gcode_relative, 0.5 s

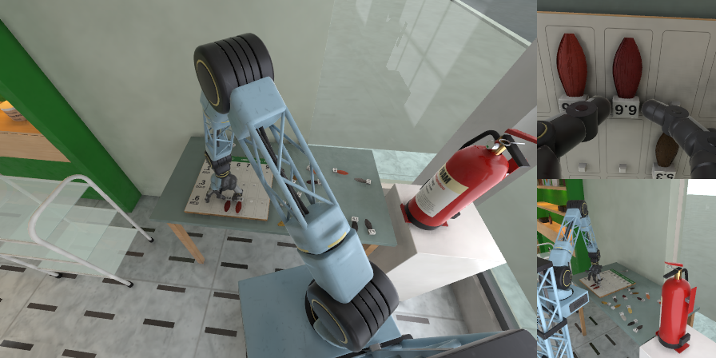R 629 244 43, 0 0 -100, 35 94 0, 31, tips 0 -28 175, 30 96 175, 0 26 178, -30 96 176. Camera 14 187 915, 61 -14 -78, -23 -97 0

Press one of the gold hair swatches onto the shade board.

G91 G1 X-32.6 Y-56.4 Z32.5 A-0.5 B0.0 C0.5 S37.3
M100 (thumb) 0.0 -2.7 0.1
M100 (index) 0.0 25.4 -15.7
M100 (middle) 0.0 3.2 0.1
M100 (ring) 0.0 26.1 -17.4
